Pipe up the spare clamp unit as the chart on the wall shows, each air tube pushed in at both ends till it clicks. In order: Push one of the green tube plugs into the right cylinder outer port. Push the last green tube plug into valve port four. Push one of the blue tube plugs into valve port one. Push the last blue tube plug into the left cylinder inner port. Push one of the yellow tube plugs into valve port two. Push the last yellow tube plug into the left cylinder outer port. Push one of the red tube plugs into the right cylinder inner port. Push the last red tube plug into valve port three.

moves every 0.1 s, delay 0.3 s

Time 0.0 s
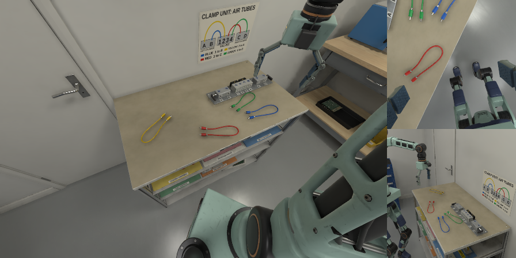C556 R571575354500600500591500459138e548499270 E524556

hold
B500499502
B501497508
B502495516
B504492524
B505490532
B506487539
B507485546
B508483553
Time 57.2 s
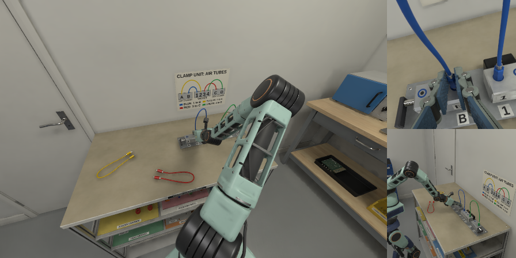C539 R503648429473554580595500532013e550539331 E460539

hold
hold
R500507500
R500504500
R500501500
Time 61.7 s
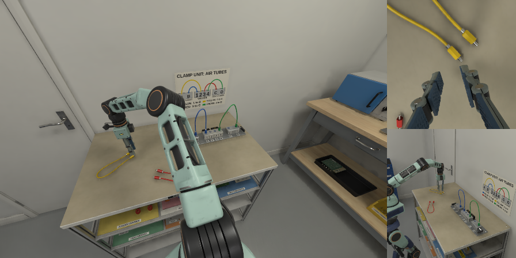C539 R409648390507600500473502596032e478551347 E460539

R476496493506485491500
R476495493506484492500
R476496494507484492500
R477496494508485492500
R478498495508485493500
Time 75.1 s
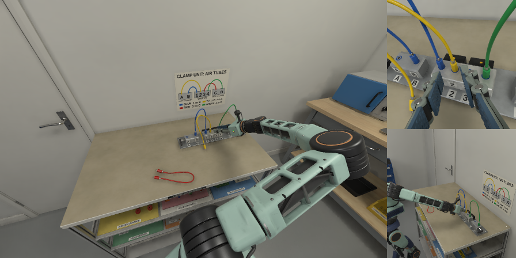C539 R537639425446561558571496570031e580553308 E460539

R480497489487510491500
R478495481488511492500
R476495473489511493500
R474497466489512495500
R477504471490511496500
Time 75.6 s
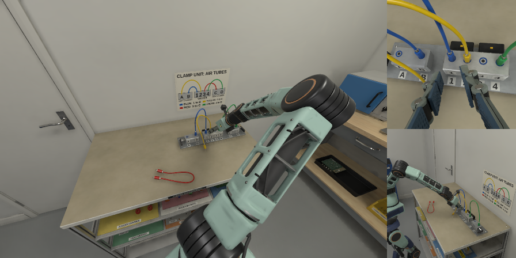C539 R528638421465580549580498560031e558531315 E460539

R484512484491509496500
R490517496492506497500
R494516502494504498500
R498511502497502499500
hold
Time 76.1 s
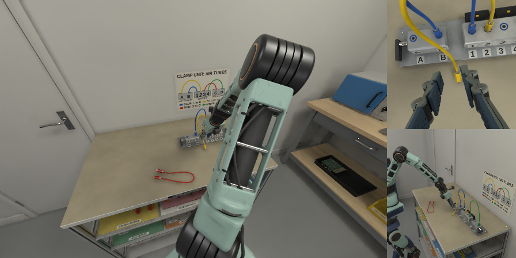C539 R516639408483590539591499542031e531516316 E460539

hold
R499500500
hold
R500502501499499501500
R502505502497497502500
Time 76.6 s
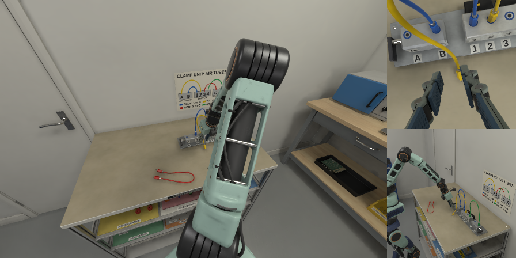C539 R515644408486593535592500538031e527518320 E460539

R505509504495495504500
R506513506494493506500
R506514506493492507500
R506513505493493506500
R504513504494494504500
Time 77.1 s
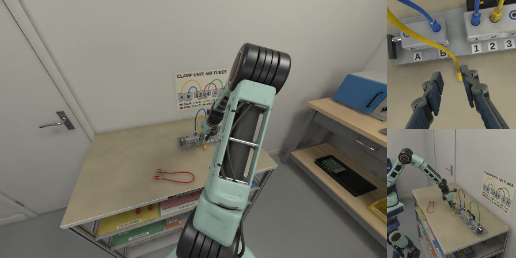C539 R515646409481593530591504542031e531521323 E460539

R503513504495495503500
R501513503497497503500
R499514500
R498513499500500500500
R498511499
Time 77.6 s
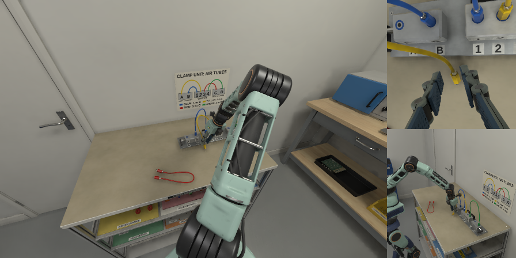C539 R518653412469594516583519552031e541533332 E460539

R499508500
hold
R500500500
R500500500500500500468
R500500500
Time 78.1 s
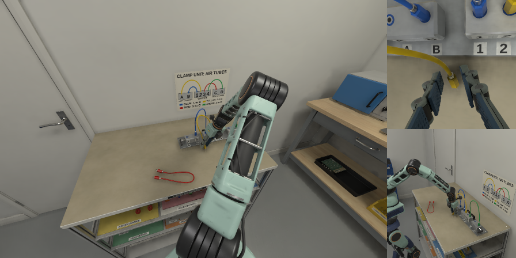C539 R517659412468594514583521552031e542537335 E460539

hold
hold
hold
hold
R500498500
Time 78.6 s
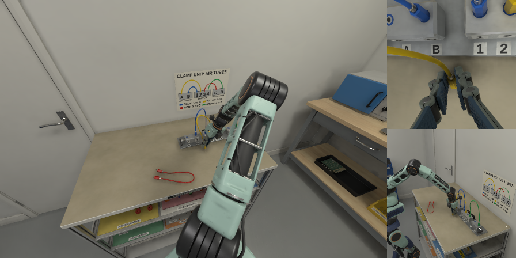C539 R517660412468594514583521552013e542537335 E460539

R500490500502500500500
R498481501505500501500
R494473503508501502500
R489470504511502502500
R480476507514502501500
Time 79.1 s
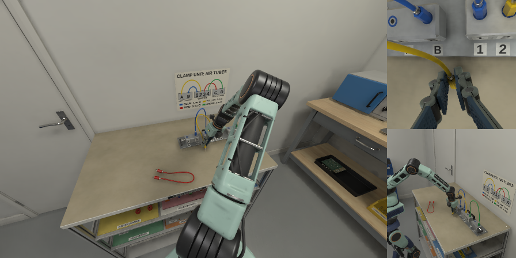C539 R517657412468593516583519553012e542536333 E460539

R473484509516503501500
R472490509516504502500
R474492507516504503500
R478493505516503504500
R481494503514502505500
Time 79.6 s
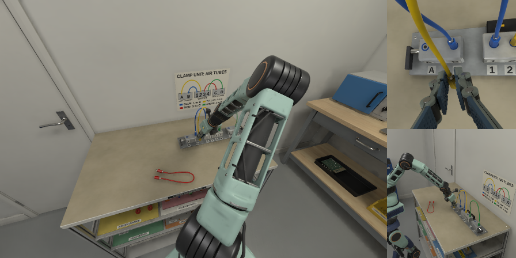C539 R506644416467584543585507552012e543526322 E460539

R483495500513501506500
R485496499513501506500
R486497500513501506500
R487498503512501506500
R488501511508500505500
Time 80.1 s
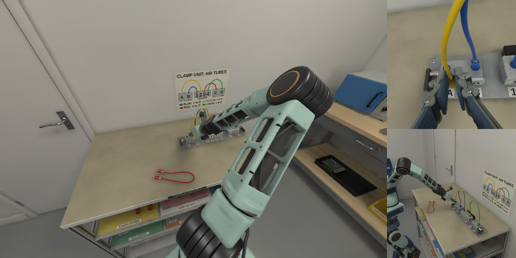C539 R496641417464569563587501549012e554531320 E460539

R490504517505500503500
R492505517
R495504512501500500500
hold
R500500501
